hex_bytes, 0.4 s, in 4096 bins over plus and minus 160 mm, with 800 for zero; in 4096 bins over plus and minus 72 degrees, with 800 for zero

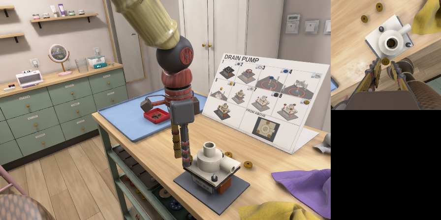R 13 365 481, 0 100 1, 15 1 -99, 32. Camera 466, -4 42 91, 99 11 0

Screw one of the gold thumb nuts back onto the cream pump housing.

8178478007F77FA3FDC15
